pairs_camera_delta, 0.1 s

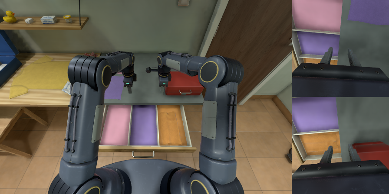R 100 -55 807, 0 61 79, 0 -79 61, 45. L -99 -55 808, 0 61 79, 0 -79 61, 45. Base. Head 0 52. Camera 1536, 0 -61 -79

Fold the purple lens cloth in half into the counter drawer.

R: position x=+1 y=+0 z=+1 rotation rx=+0.0 ry=+0.1 rz=+0.0 | L: position x=+1 y=+0 z=+1 grip=-1 | base forward=+8 left=+60 turn_left=+0.0
